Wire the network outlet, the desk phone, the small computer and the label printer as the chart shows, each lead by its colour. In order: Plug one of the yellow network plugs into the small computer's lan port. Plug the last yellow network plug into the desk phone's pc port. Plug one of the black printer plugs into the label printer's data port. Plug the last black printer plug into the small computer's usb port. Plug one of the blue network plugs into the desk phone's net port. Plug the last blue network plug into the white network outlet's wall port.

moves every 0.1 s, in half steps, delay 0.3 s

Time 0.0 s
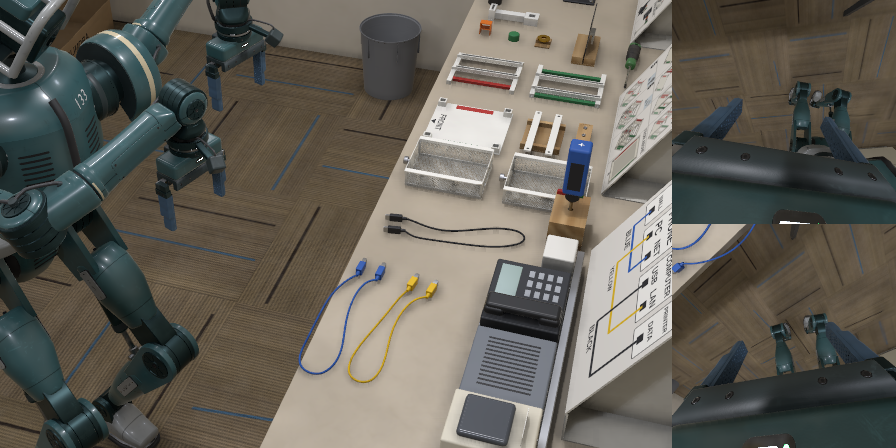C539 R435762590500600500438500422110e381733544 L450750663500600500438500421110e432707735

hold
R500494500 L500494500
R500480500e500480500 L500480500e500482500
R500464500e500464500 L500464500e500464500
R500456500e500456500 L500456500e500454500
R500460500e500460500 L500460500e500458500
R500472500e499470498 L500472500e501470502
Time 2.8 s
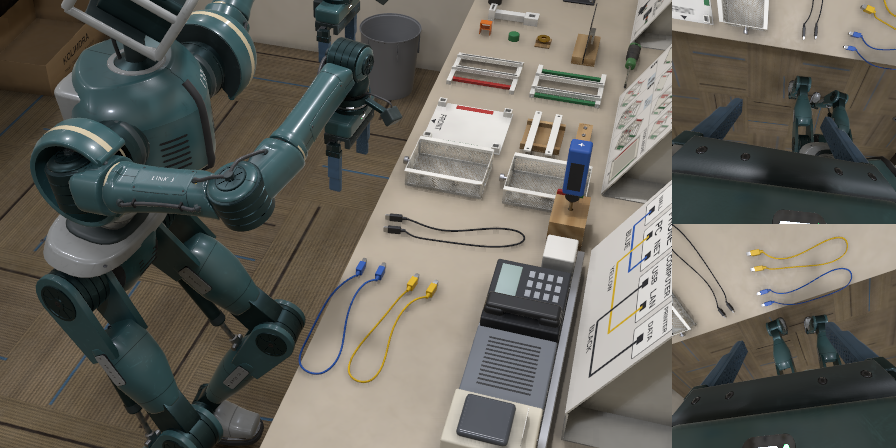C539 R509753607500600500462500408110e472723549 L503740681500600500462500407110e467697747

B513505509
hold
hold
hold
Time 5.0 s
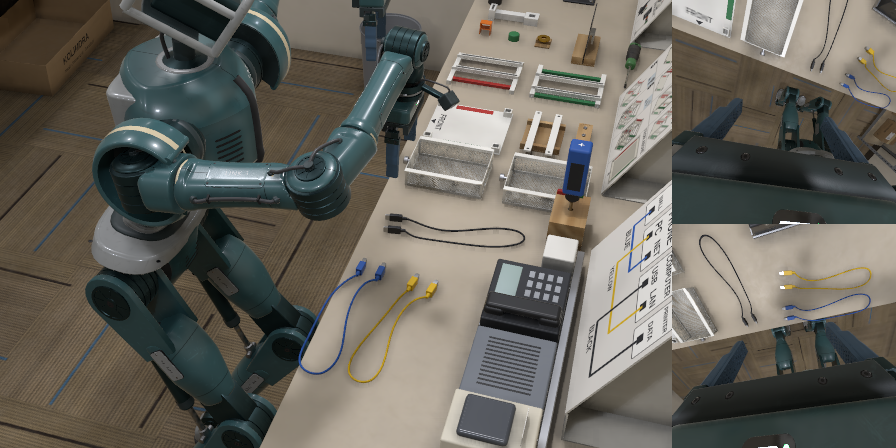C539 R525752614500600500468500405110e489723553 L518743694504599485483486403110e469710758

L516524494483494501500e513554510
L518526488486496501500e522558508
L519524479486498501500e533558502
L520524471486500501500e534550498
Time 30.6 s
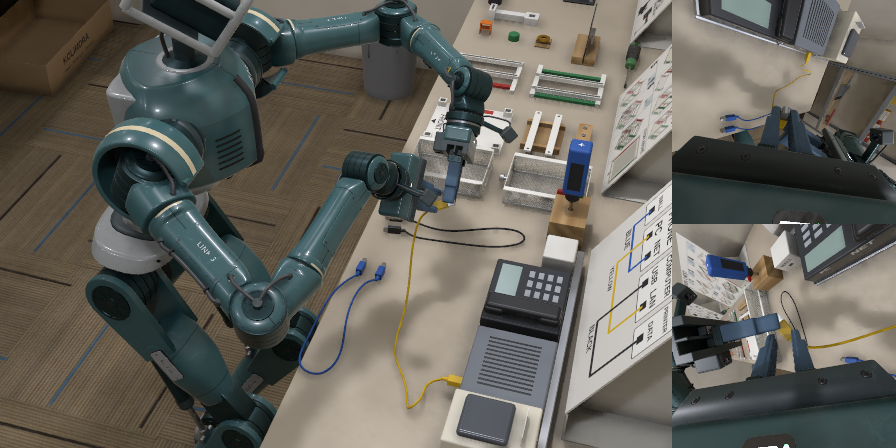C539 R540772606560566546476569432012e466762524 L547772606480573434477431431012e528736710

hold
hold
hold
R509504505502500496530
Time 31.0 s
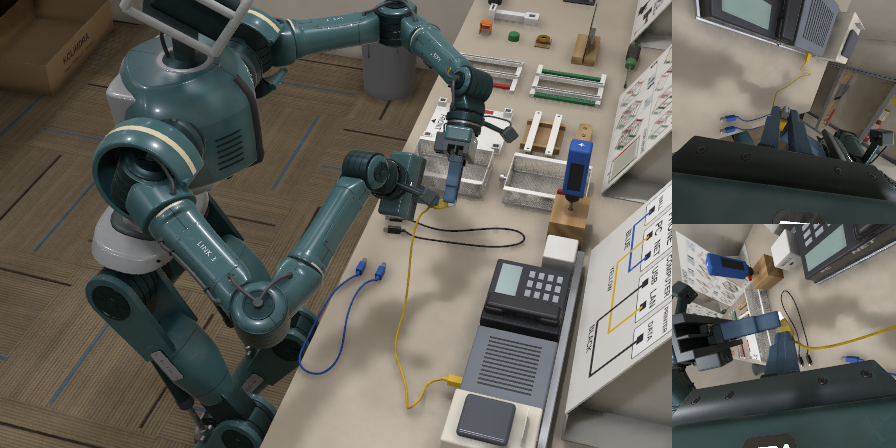C539 R540771607560565547476570432000e467762524 L547772605480572434477431431012e528736710

hold
hold
hold
hold
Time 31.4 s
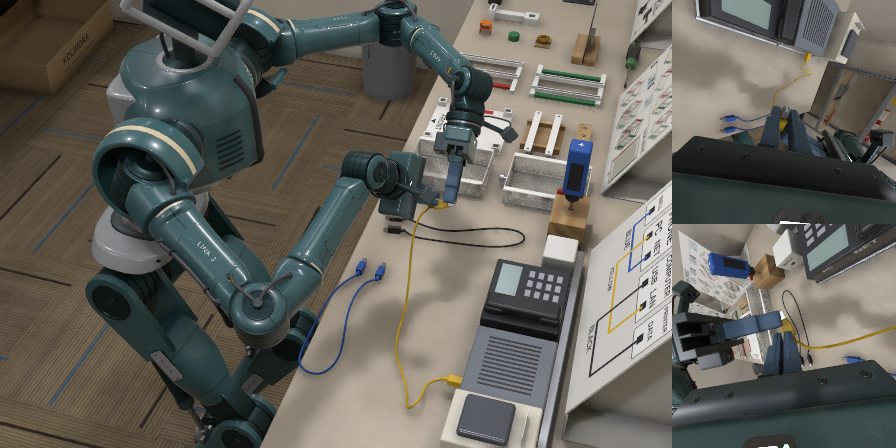C539 R540771607560564547478571433007e466762524 L547773605480572434477431432012e528736710

hold
R503506500
R491494492
R478480482
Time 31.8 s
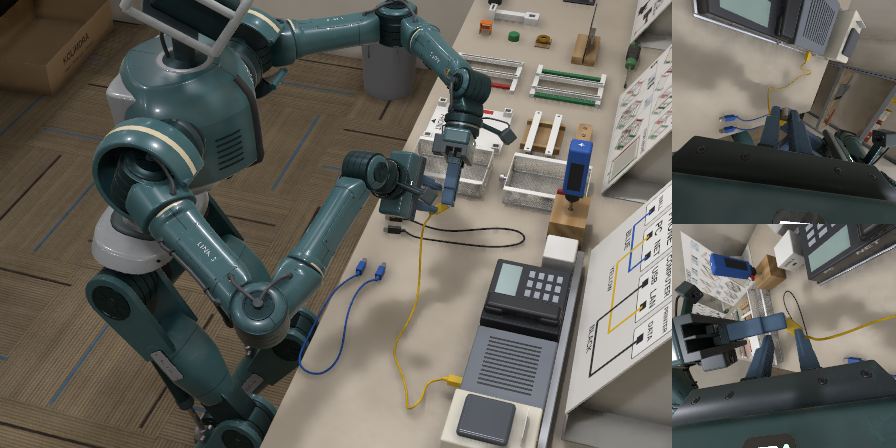C539 R541771607561564547478571433030e466762524 L546773605480572434477431431012e528736710

R470470476
R471468477500500500500
R481480487
hold
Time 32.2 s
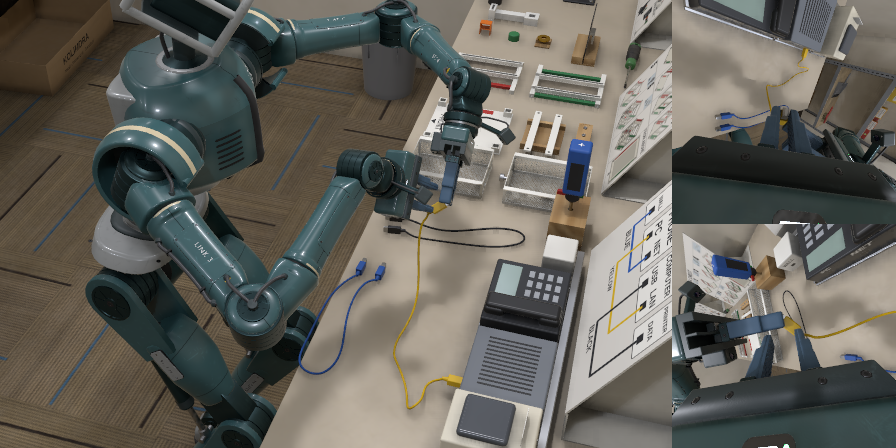C539 R537767604561564547478571433030e464760521 L545772604478571433478429433012e528737710

hold
hold
hold
R503506497496488485503
R507514496491474471500
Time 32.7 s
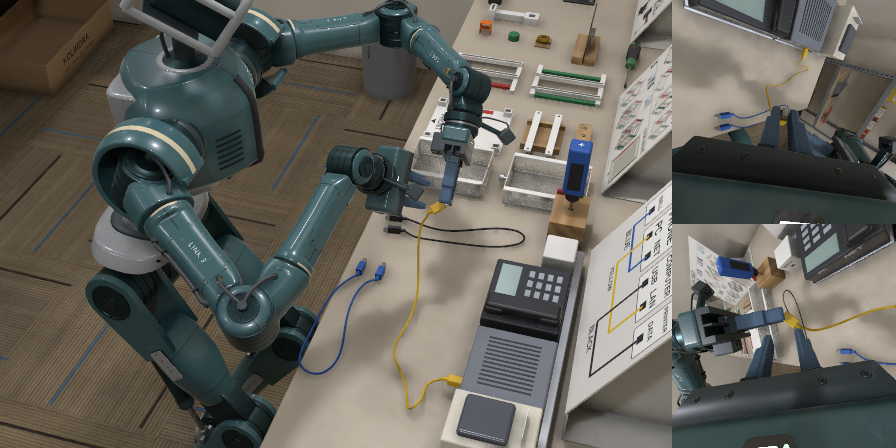C539 R535765602561564547478571433030e462759519 L545772604478571433478429433012e528737710

R508518494489468465500
R506518495489468465495
R506518495489470465500
R506518495489470465500
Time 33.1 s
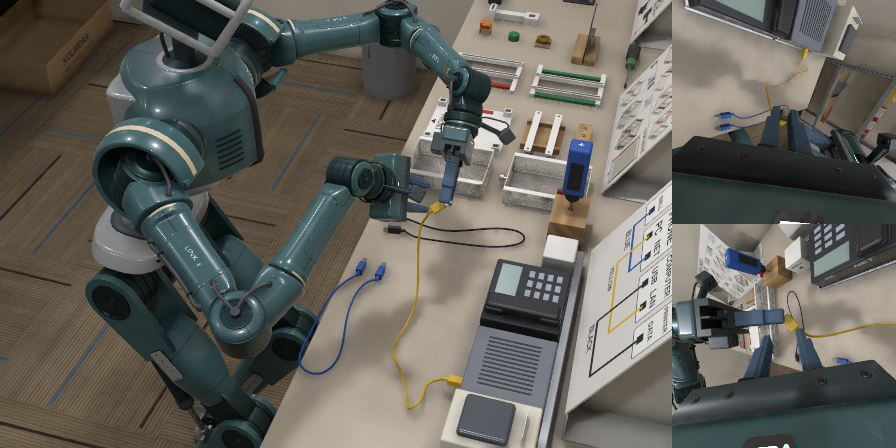C539 R536767602563556553499569428033e457762517 L545772604478571433478429433012e528737710

R506516495489468465500
R507516496490470466500
R516518510494480477500
R525518524
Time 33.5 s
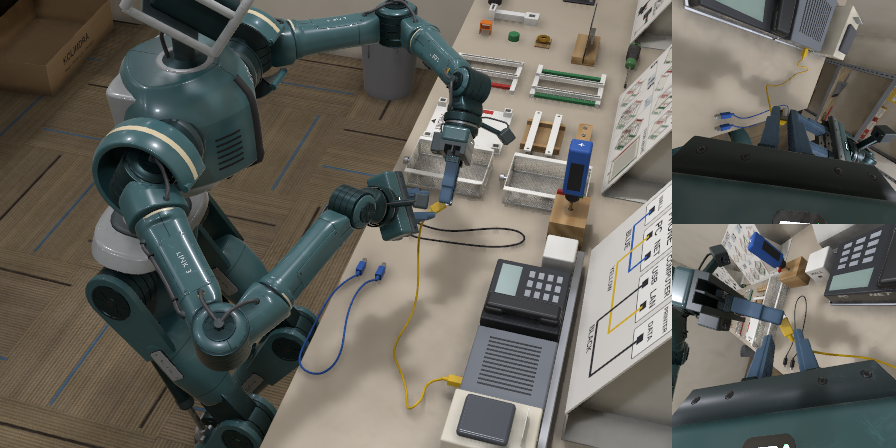C539 R537771601563545564533560427028e451765514 L545772604478571433478429433012e528737710

R520514525
R511508514500500500472
R504504505
hold
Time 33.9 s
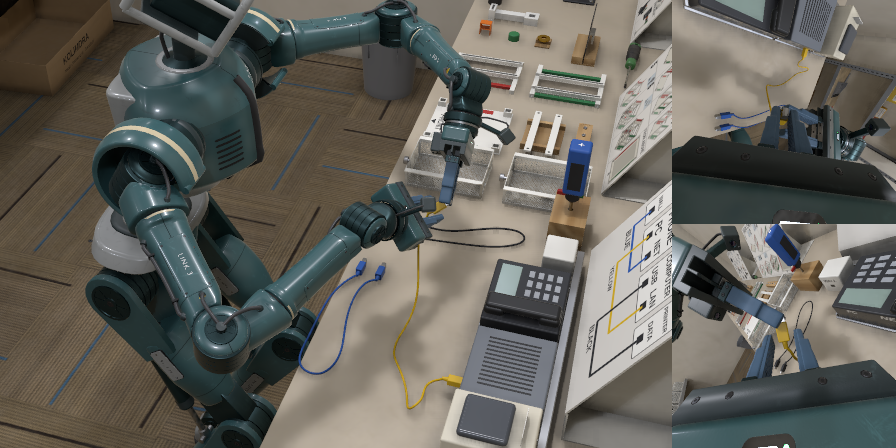C539 R541774604561540569545554429028e453767517 L545772604478571433478429433012e528737710

hold
hold
hold
L500500500500502500515
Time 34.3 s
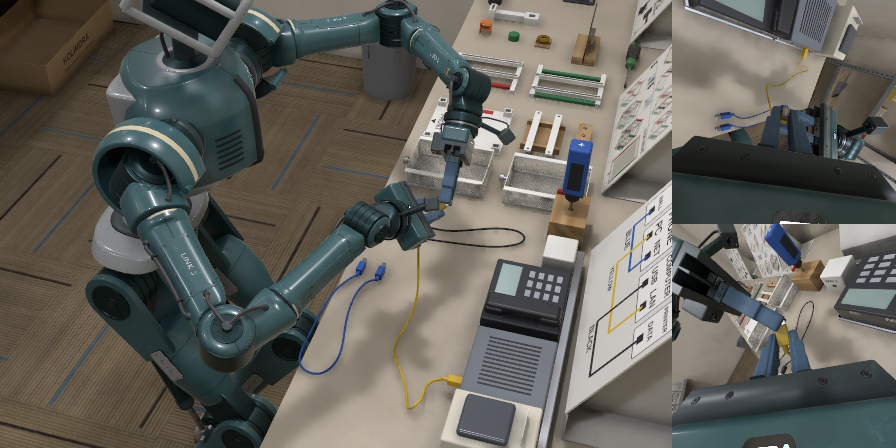C539 R541775605561540569545554429015e454768517 L545772604478571433478429433012e528737710

hold
L500500500500500500500
hold
L503490510
L509472526
R506510501494508508500 L510464541502500499500e490480529
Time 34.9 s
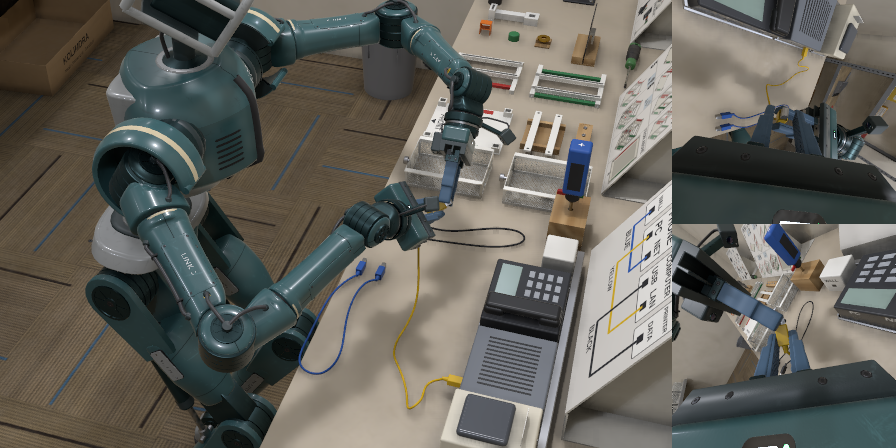C539 R541775605561540569545554429015e454768517 L545772604478571433477429433027e528737710

R517528499480520519500 L507468546505500496500e487476534
R526542497470530527500 L501480548512498493503e486472533
R528546493467536530500 L494492549518496488500
R525544492467536530500 L490500550523496484500
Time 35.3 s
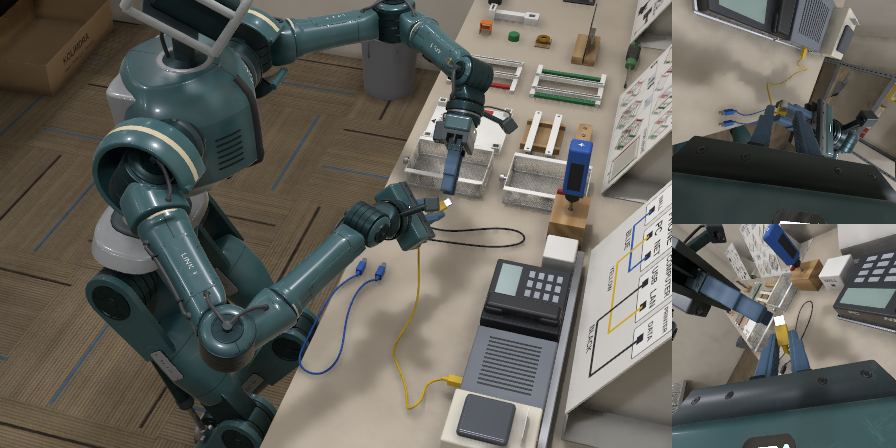C539 R542776604561542567543554427015e454767517 L546767609478571433477430433027e527735713

R523542494467534530500 L488506551526498481500
R523542494467534530500 L487508553526496481500
R521542493467534530500 L487508553524496482500
R516542492467534530500 L485506554524496482500
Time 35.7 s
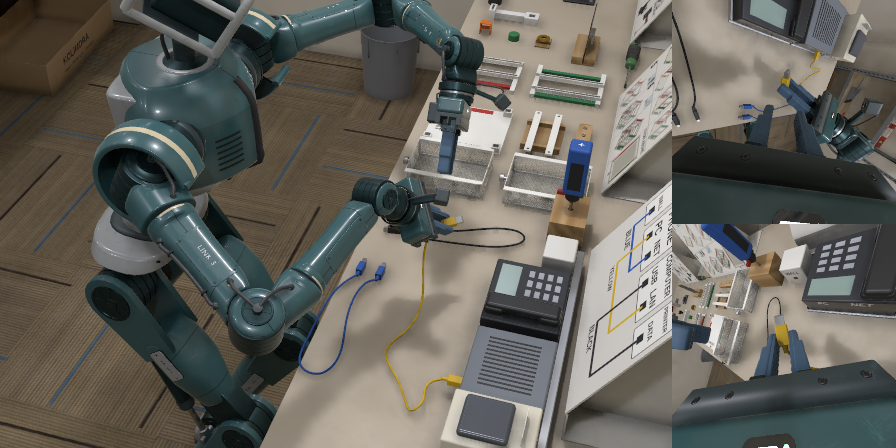C539 R548786603562569536510539408015e470764528 L545765620487581443473442423030e523728721

R514540491467534530500 L487506553526498481500
R515546493474530524500 L484506552526496481500
R517556496481520518500 L485504554524496482500
R520570496490510510500 L487502553524496482500
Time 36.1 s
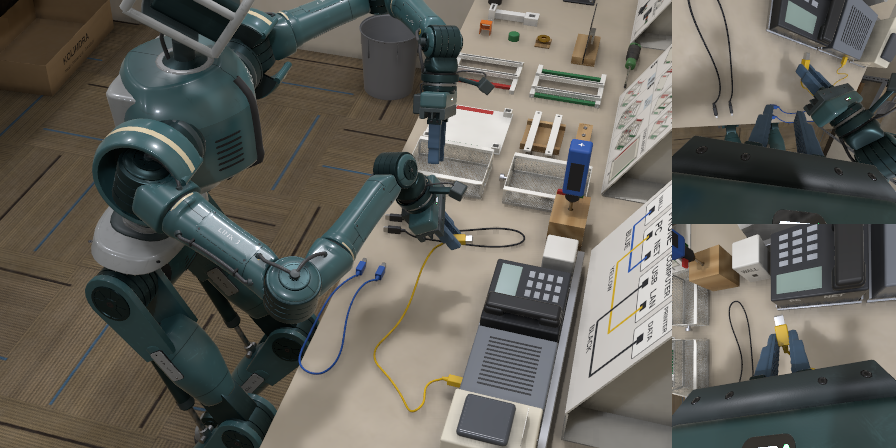C539 R552795602551586503481515403015e482759542 L542766631500591459469461413030e519723726

R519580495495504504500 L487504553524496482500e486478514
R518576493 L487504553526496481500
R515556496 L485502554526496481500
R510532497 L489502543520498486500
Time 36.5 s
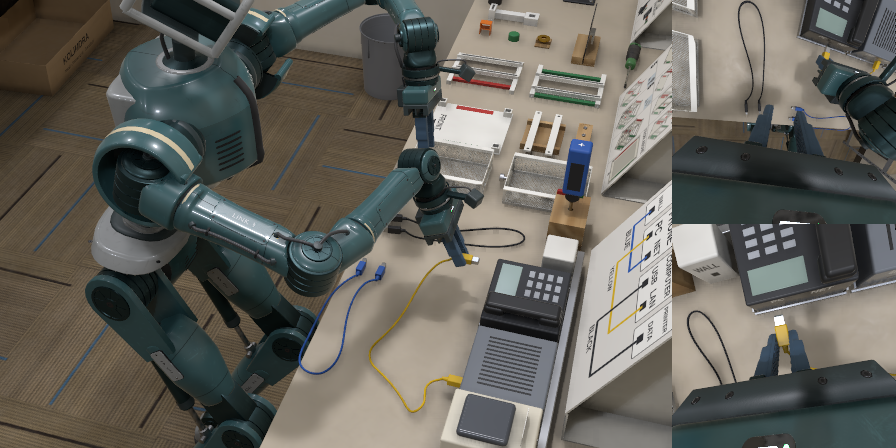C539 R556807601539591486467500406015e486761551 L539767642513596476467482407030e516720729

hold
hold
L500500500
hold
